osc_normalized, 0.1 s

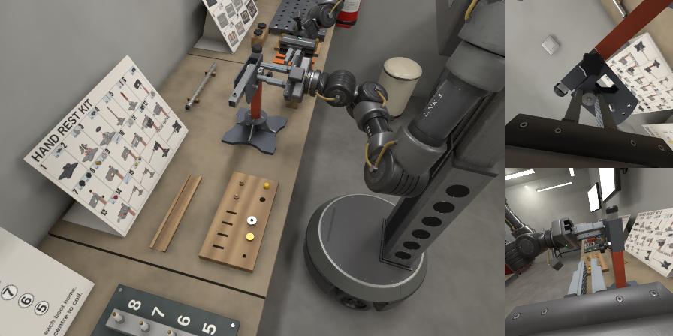R 468 -10 226, 1 100 0, 100 -1 1, 10. L 510 127 268, 100 -1 0, 1 82 -58, 24. Base. Camera 295 856 771, 20 -61 -77, -95 -33 1

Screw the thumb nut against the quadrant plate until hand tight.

[0.000, 0.000, 0.000, 0.000, 0.000, 0.000, 0.82, 0.000, 0.000, 0.000, 0.000, 0.005, -0.002, 0.71, 0.000, 0.000, 0.000]
